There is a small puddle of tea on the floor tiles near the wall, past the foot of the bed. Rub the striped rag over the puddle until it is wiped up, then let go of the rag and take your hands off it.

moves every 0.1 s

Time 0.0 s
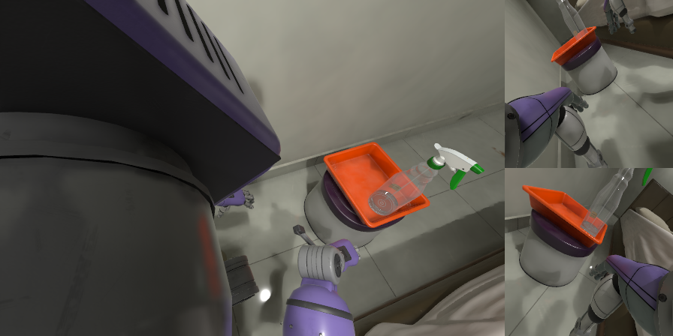C557 R558661278500600500595500533096t515488623i521606624m504606625r487607622e518603196 L486672317500600500405500467096t515512623i521394624m504394625r487393622e413572293 E571557

hold
E491501
E473503
E456506
E455506
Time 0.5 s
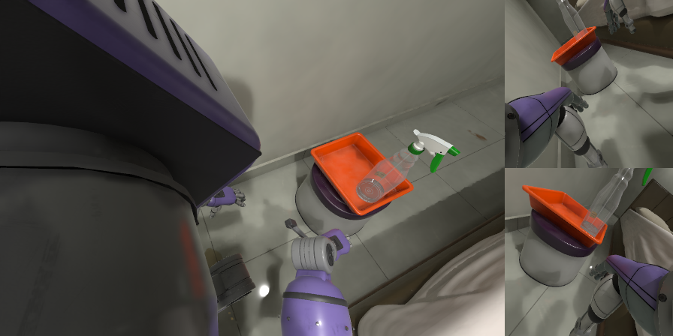C557 R553659282500600500591500540096t515488623i521606624m504606625r487607622e520601197 L478670315500600500409500459096t515512623i521394624m504394625r487393622e407570285 E565557

E469504
hold
hold
hold
hold
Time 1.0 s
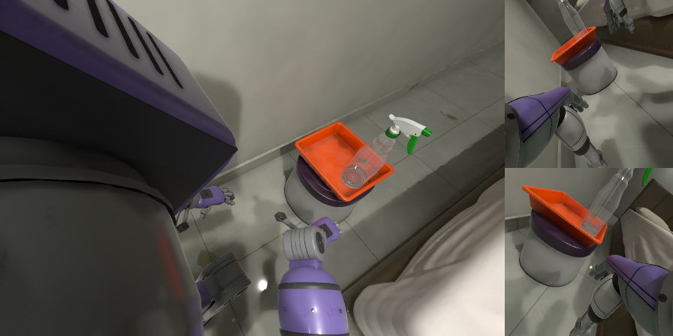C558 R549658286500600500587500550096t515488623i521606624m504606625r487607622e525600198 L470668311500600500413500450096t515512623i521394624m504394625r487393622e404568273 E560558

hold
hold
L488504489497497502500
L475507477495495505500
L467509469493493507500
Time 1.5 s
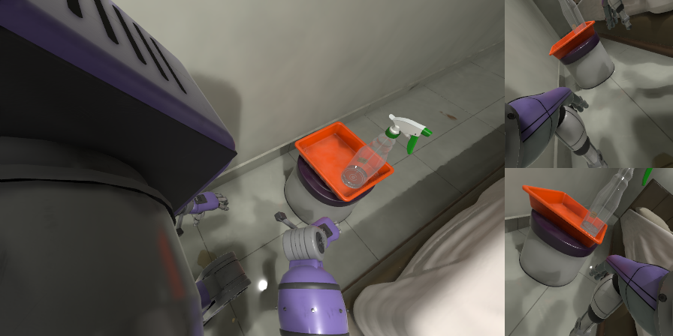C558 R549658286500600500587500550096t515488623i521606624m504606625r487607622e525600198 L463670304496600495416494446096t515512623i521394624m504394625r487393622e402567269 E560558

L464510467492493507500
L463511466492492507500
L464511466492492508500
L462512465492492508500
L463511467492493508500
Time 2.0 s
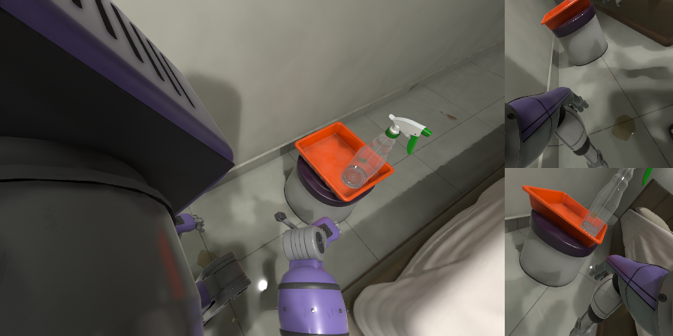C558 R549658286500600500587500550096t515488623i521606624m504606625r487607622e525600198 L443676285484596479427474437096t515512623i521394624m504394625r487393622e400562258 E560558

L462511466492492508500
L464511467492492507500
L463512466492492507500
L463511467492493508500
L462511465492492508500
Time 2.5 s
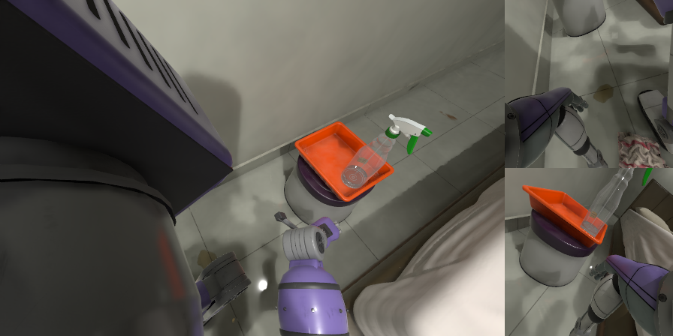C558 R549658286500600500587500550096t515488623i521606624m504606625r487607622e525600198 L423682266475589462442455433096t515512623i521394624m504394625r487393622e400559252 E560558

L463511466492492508500
L463512466492492508500
L463512467492493507500
L462511466492492507500
L463511467492492508500
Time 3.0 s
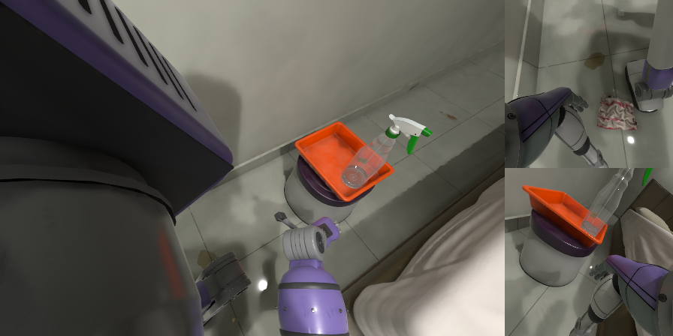C558 R549658286500600500587500550096t515488623i521606624m504606625r487607622e525600198 L402688247471579445459438433096t515512623i521394624m504394625r487393622e400561253 E560558

L465511469492493507500
L470509474494494506500
L482505486496497504500
L495502495
L499500500
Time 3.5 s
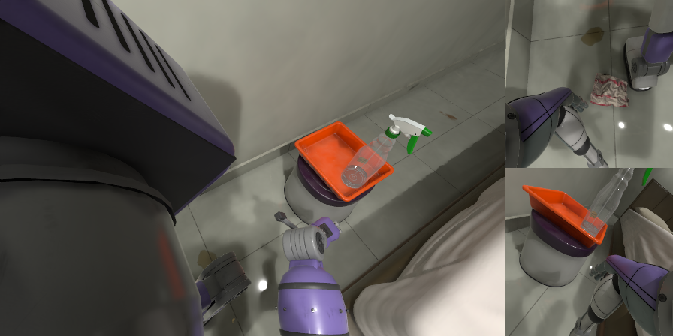C558 R549658286500600500587500550096t515488623i521606624m504606625r487607622e525600198 L392691238470572437468430436096t515512623i521394624m504394625r487393622e402566258 E560558

hold
L500500500
R500504500e501503500 L500504500e501503499
R500510500e507508500 L500509500e502509501
R500515500e512513500 L501514500e504515504
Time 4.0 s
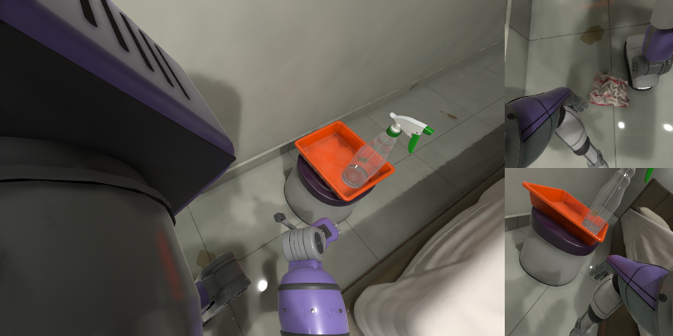C558 R548659286500600500587500550096t515488623i521606624m504606625r487607622e526599198 L392692238470572437468430436096t515512623i521394624m504394625r487393622e403566258 E560558

R500517500e512514500 L500518501e505518506
R500517501e510513501 L500519500e506520506
R500517500e511511501 L500517500e506518506
R500512500e509507501 L500512500e505513504
R500506499 L500506500e503507503
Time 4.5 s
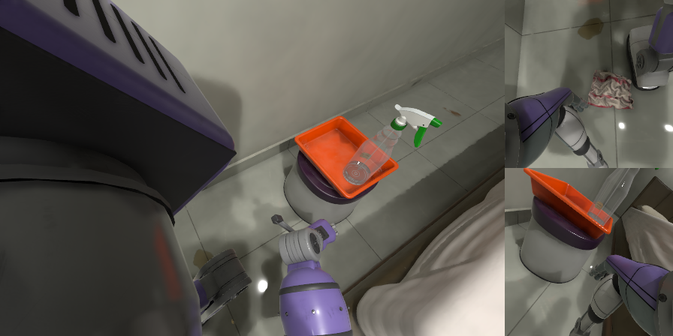C558 R542657292500600500586500551096t515488623i521606624m504606625r487607622e526596204 L386690243470572437469430436096t515512623i521394624m504394625r487393622e400565266 E560558

R500502500
R500501500 L500501500
hold
hold
L505509499
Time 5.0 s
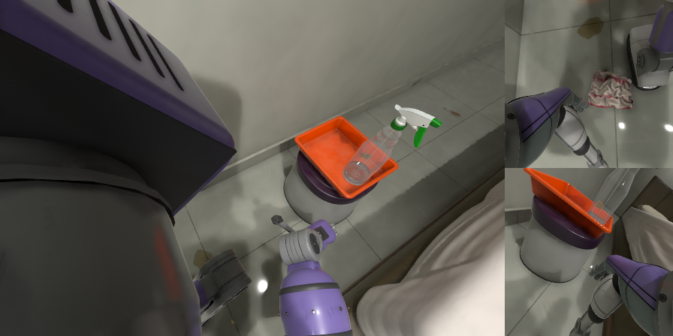C558 R542657292500600500586500550096t515488623i521606624m504606625r487607622e526596204 L386691243470572437469430436096t515512623i521394624m504394625r487393622e400566267 E560558

L510518498500499501500
L511523497
L507522496499499501500
L504519499
L502514502
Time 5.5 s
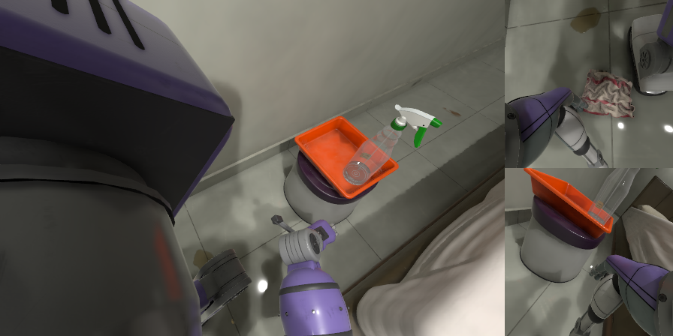C558 R542657292500600500586500551096t515488623i521606624m504606625r487607622e526596204 L390701242470571436470430435096t515512623i521396625m504395625r487393622e412579271 E560558

L501508502
hold
Li499493498m499493499
L501503497i498491497m499491499
L501503498498501502500i498490496m499490499
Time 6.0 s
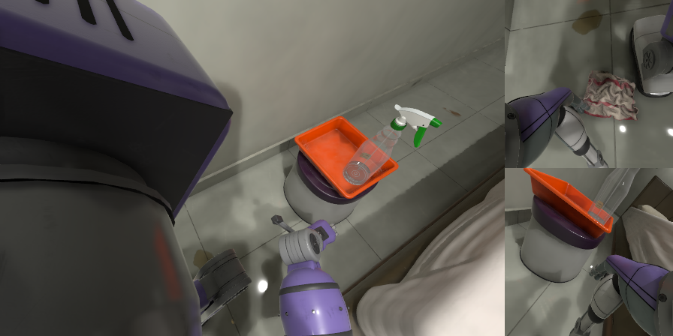C558 R542657292500600500586500551096t515488623i521606624m504606625r487607622e526596204 L390702243471573438469432434096t515512623i522400626m505400626r488394622e414581272 E560558

L501502505499503502500i497489496m498489499r500498500
L502502515501505501500i497488495m498488498
L504503530504509500500i497487495m498488498
L506504540506511499500i498486494m498487497r500501500
L508505544507513498500i499486494m499487497r500501500
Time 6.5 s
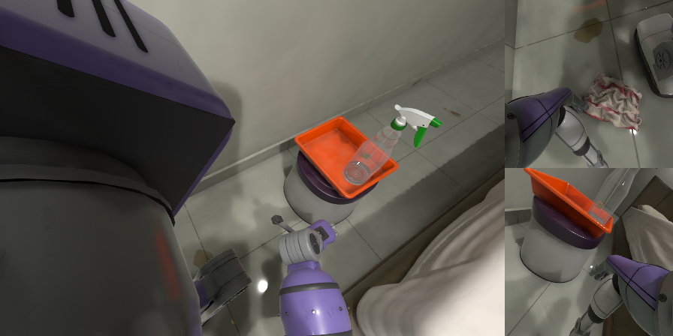C558 R542657292500600500586500551096t515488623i521606624m504606625r487607622e526596204 L390702255463577448458437435096t515512623i520398625m504397626r488393622e411578273 E560558

L510505545508513497500i499486494m499486497
L513506544508513497500i499485494m499486497
L516506544508513497500i500485494
L519506543508513496500m500486497
L521506541508513496500i500485494
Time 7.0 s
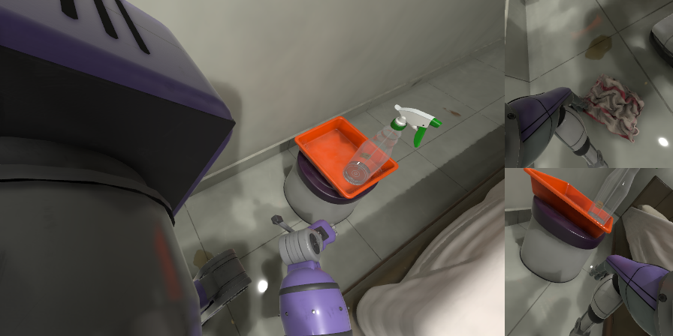C558 R542657292500600500586500551096t515488623i521606624m504606625r487607622e526596204 L396704277459586471438450439096t515512623i520394624m503393625r488393622e409577277 E560558

L521507538507512496500m500488498
L520506532505510497500i501489495
L514505522503506498500
Li501493497
L504504503i501496498m500491499
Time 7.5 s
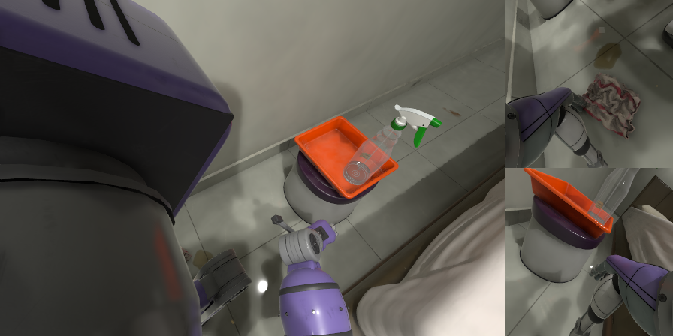C558 R542657292500600500586500551096t515488623i521606624m504606625r487607622e526596204 L402705288461590482429458444096t515512623i521387621m504391625r488393622e411578282 E560558

Li501498499m500492499
Li501499499
Li501500500
Li501501500m500491499
Li501501501m500491499
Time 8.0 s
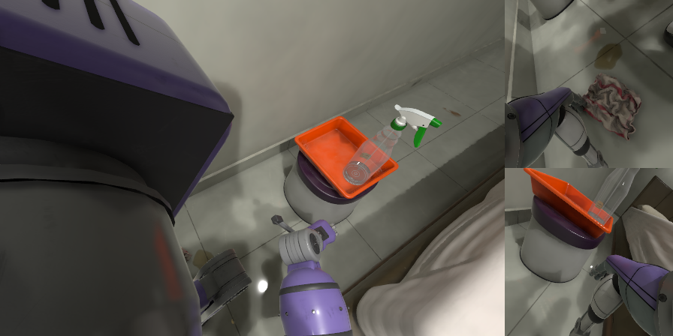C558 R542657292500600500586500551096t515488623i521606624m504606625r487607622e526596204 L402705288461590482429458443096t515512623i521389622m504393626r488393622e411578282 E560558

Li501503501
Li501505502m500491498
Li501506502
Li501507503
Li501509503
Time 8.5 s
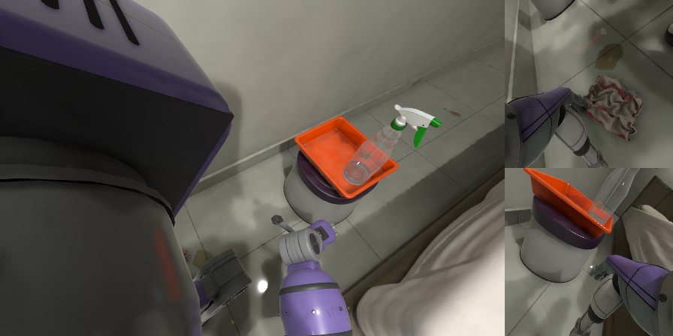C558 R542657292500600500586500551096t515488623i521606624m504606625r487607622e526596204 L403705288461591483429459443096t515512623i521392623m504394626r488393622e411578282 E560558

Li501510503
Li500510503m500490498
Li500508502
Li500507502
Li500506501
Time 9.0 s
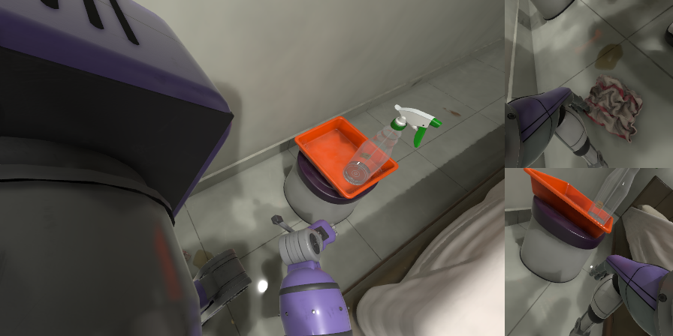C558 R542657292500600500586500551096t515488623i521606624m504606625r487607622e526596204 L403705288461590483429459443096t515512623i521402626m504394625r488393622e411578282 E560558

Li500505501
Lm499490498
hold
hold
Li499500500
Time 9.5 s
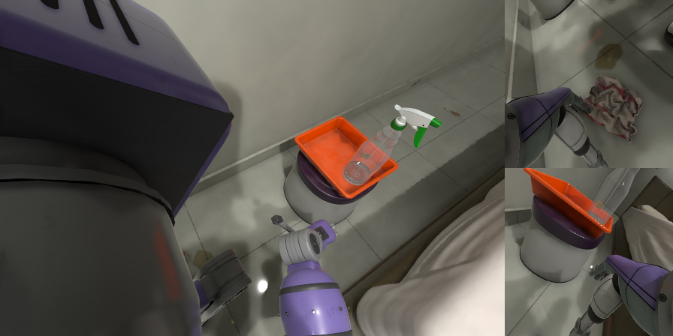C558 R542657292500600500586500551096t515488623i521606624m504606625r487607622e526596204 L403705288461590483429458443096t515512623i521405627m504393625r488393622e411578282 E560558

L502498498500499500500t500495501i500502500m500502500r500505500
L504487496502498497500i500500499m500505500
L510481493505497494500t500495501e479481483
L518486490507496492500t500493501i500499499m500506501r500504500
L522499487508495491500t500494500i500502499m500506500r500504500
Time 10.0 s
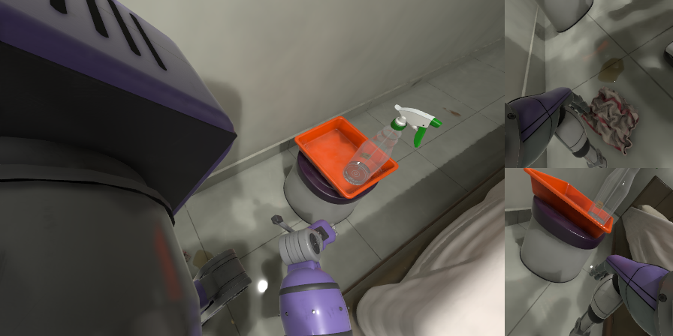C558 R542657292500600500586500551096t515488623i521606624m504606625r487607622e526596204 L409700285471595488429470436087t515504625i521406626m504399625r488400622e405573275 E560558

L518516487509494491500t500495500r500504500
L513523490508495492500t500496500i500504500m500504500r500504500
L507520495506497494500t500495500i500505500m500505500r500504500
L501514498503498496500t500495500i500506500m500505500r500504500
L501508500502499498500t500495500m500505500r500504500
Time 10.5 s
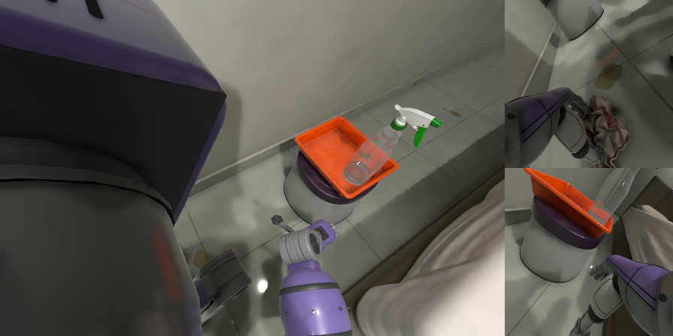C558 R542657292500600500586500551096t515488623i521606624m504606625r487607622e526596204 L414709282484599497431487429072t515497624i521413625m504407625r488406622e423587271 E560558

Lt500495500i500505500m500505500r500504500
Lt500495500i500505500m500505500r500504500
L499501500t500496500i500505500m500505500r500504500
Lt500496500i500505500m500505500r500504500
Lt500496500i500505500m500505500r500505500
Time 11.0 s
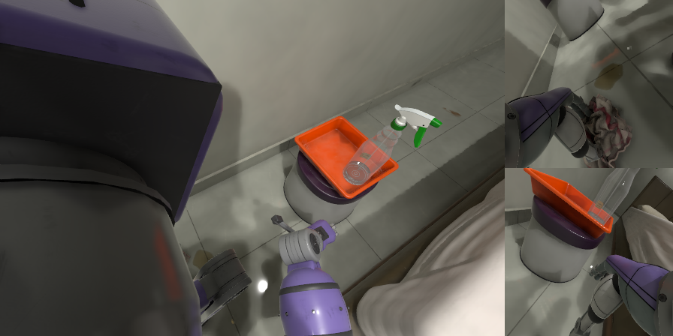C558 R542657292500600500586500551096t515488623i521606624m504606625r487607622e526596204 L414709282483599498431487429059t515491624i521419625m504414625r488412622e427590271 E560558

Lt500496500i500505500m500505500r500505500
Lt500496500i500505500m500505500r500505500
Lt500496500i500505500m500505500r500505500
Lt500496500i500505500m500505500r500505500
Lt500496500i500505500m500505500r500505500
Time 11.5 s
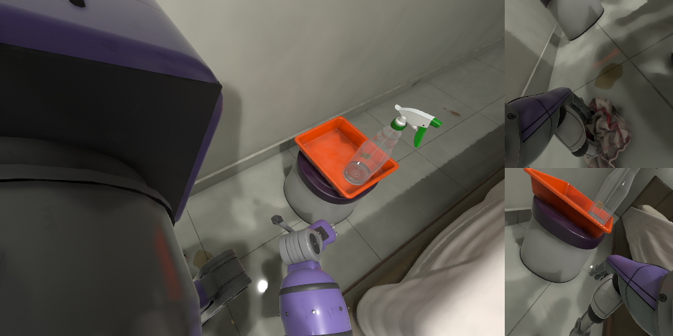C558 R542657292500600500586500551096t515488623i521606624m504606625r487607622e526596204 L414709282483598498431487429047t515486624i521426625m504421625r488420622e427590270 E560558

Lt500496500i500505500m500505500r500505500
Lt500496500i500505500m500505500r500505500
Lt500496500i500505500m500505500r500505500
Lt500496500i500505500m500505500r500505500
Lt500495500i500505500m500505500r500505500
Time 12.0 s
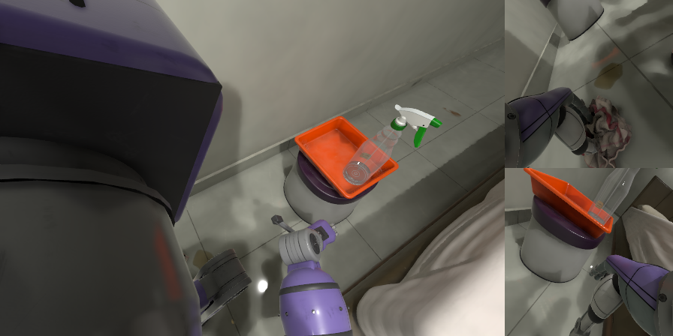C558 R542657292500600500586500551096t515488623i521606624m504606625r487607622e526596204 L414709282483598498431486429035t515481625i521433625m504429625r488428622e427590270 E560558

Lt500495500i500505500m500505500r499505500
Lt500495500i500505500m500505500r499505500
Lt500495500i500506500m500505500r500506500
Lt500495500i500506500m500505500r500506500
Lt500494500i500506500m500506500r500506500
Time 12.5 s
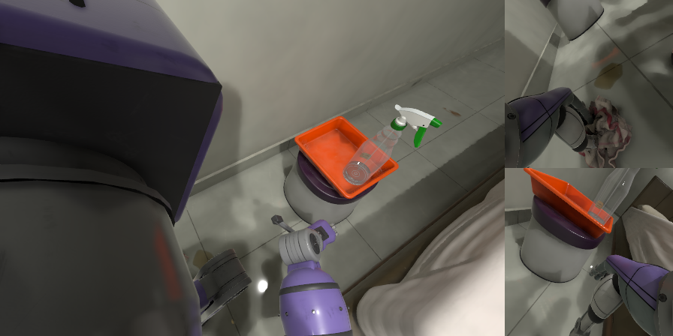C558 R542657292500600500586500551096t515488623i521606624m504606625r487607622e526596204 L414709282483598498431486429021t515474625i521441626m504436626r487436622e427590270 E560558

Lt500494500i500506500m500506500r500506500
Lt500494500i500507500m500506500r500506500
Lt500494499i500507499m500506499r500506500
Lt500493499i500508498m500506499r500506500
Lt500494500i500507498m500506500r500506500
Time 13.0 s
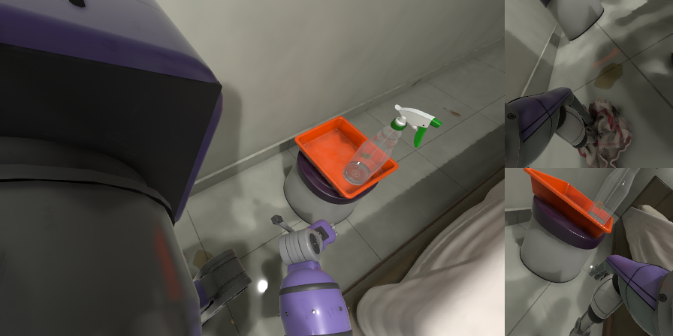C558 R542657292500600500586500551096t515488623i521606624m504606625r487607622e526596204 L414709282483598498431486429005t515467624i521449626m504445625r487445622e427590271 E560558

Lt500495500m500505500r500506500
Lt500494500m500505500r500506499
Lt500492499m500506500r500506499
Lt500494499i500502499m500504499
Lt502482494i499510496m501505497
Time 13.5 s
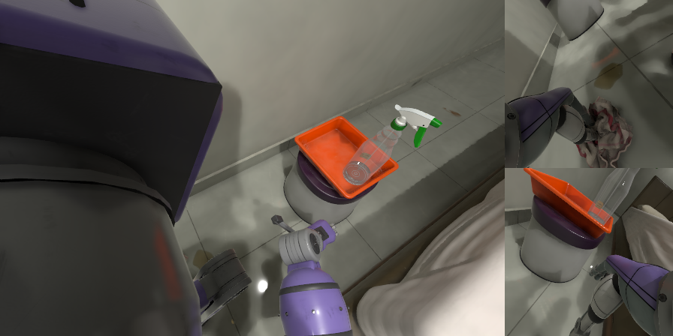C558 R542657292500600500586500551096t515488623i521606624m504606625r487607622e526596204 L414709282483598498431486429000t515465626i521449626m504450626r487453621e427590271 E560558

Lt504468486i498519491m501508495
Lt506456476i496527486m501512493
hold
L500496500500502500500t506458477
L503489500499505499500
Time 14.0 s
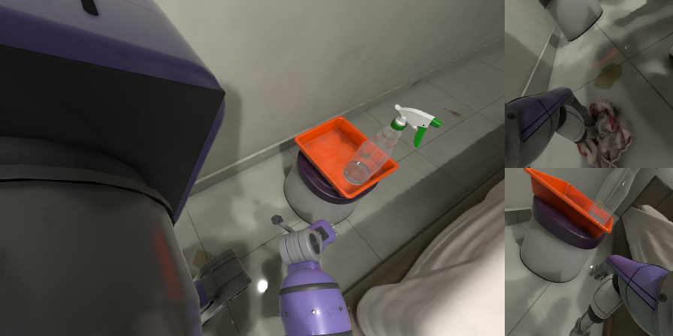C558 R542657292500600500586500551096t515488623i521606624m504606625r487607622e526596204 L414708282483598498429486431000t516463625i522450626m508451625r487453621e424588271 E560558

L505484501498507498500t505458476
L515481501498511498500
L527479502497515498500
L537482503496518497500e479479518
L542489503496518497500e492491520
